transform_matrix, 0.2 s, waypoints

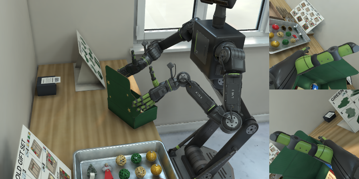R 505 5 1017, 42 85 -33, 82 -51 -27, 96, tips 122 2 33, 26 141 99, 6 142 112, -18 144 98, -38 123 85. L 475 162 1022, 66 -68 -32, -63 -73 27, 96, tips 122 -1 32, 26 -141 99, 6 -141 113, -17 -145 97, -39 -125 83. Base. Camera 802 1416 1791, -20 -84 -51, -98 22 2
right matrix: 0.396 0.818 0.418 0.505 0.152 -0.508 0.848 0.005 0.906 -0.272 -0.326 1.017; gripper: 0.096; thumb: 0.122 0.002 0.033; index: 0.026 0.141 0.099; middle: 0.006 0.142 0.112; ring: -0.018 0.144 0.098; little: -0.038 0.123 0.085
left matrix: 0.423 -0.625 0.656 0.475 -0.022 -0.731 -0.682 0.162 0.906 0.274 -0.323 1.022; gripper: 0.096; thumb: 0.122 -0.001 0.032; index: 0.026 -0.141 0.099; middle: 0.006 -0.141 0.113; ring: -0.017 -0.145 0.097; little: -0.039 -0.125 0.083
base: 0.000 0.000 0.000

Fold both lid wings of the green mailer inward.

right matrix: 0.397 0.818 0.417 0.504 0.152 -0.507 0.849 0.005 0.905 -0.274 -0.325 1.017; thumb: 0.122 0.000 0.031; index: 0.027 0.141 0.099; middle: 0.006 0.141 0.114; ring: -0.018 0.145 0.097
left matrix: 0.420 -0.638 0.645 0.485 -0.032 -0.721 -0.692 0.165 0.907 0.270 -0.323 1.022; thumb: 0.122 0.000 0.031; middle: 0.005 -0.140 0.114
